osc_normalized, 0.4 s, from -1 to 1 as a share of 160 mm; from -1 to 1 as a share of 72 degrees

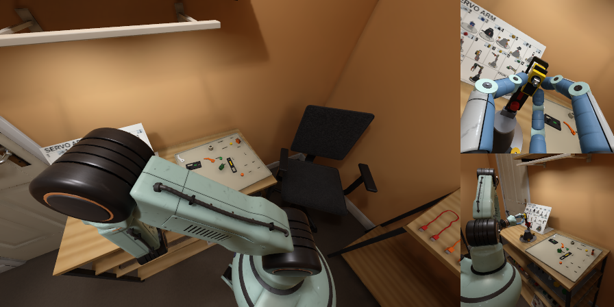R 496 141 1042, 93 -36 3, -36 -93 -1, 18, tips 0 -24 147, 10 8 145, -11 8 145. Base. Head -48 48. Camera 23 152 1553, 45 -50 -74, -74 -67 0

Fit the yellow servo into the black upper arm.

[0.011, -0.005, 0.004, -0.010, 0.001, 0.000, 0.95, 0.000, 0.000, 0.000, 0.000, 0.000, 0.000, 0.000, 0.000, 0.000, 0.000, 0.000, 0.000, 0.000, 0.000]
